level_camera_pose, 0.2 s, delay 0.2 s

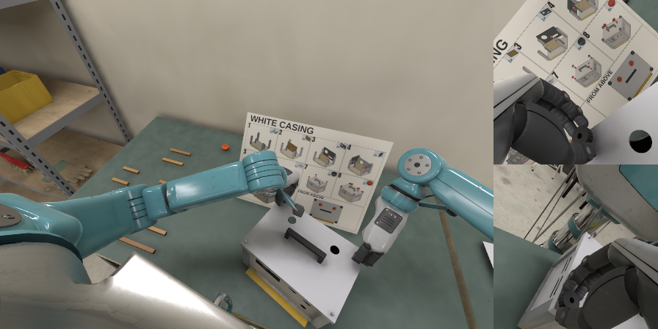R 272 507 192, 1 100 0, -71 1 -70, 18, tips 15 30 124, 24 63 125, 6 63 124. L 101 507 339, -1 100 -1, -58 -1 -82, 17, tips 15 -30 124, 23 -62 124, 6 -62 124. Base. Head 28 48. Camera 1514, 0 74 67, 100 0 0
R568627298501600500429501430018t500500500i500500500m500500500 L525627335499600499442499418017t500500500i500500500m500500500 B500500500 E500500

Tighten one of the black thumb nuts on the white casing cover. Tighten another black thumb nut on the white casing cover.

R568627298500600500401500513001t504532487i497485495m499487494 L525627335500600500400500496001t503470487i498513496m500514494
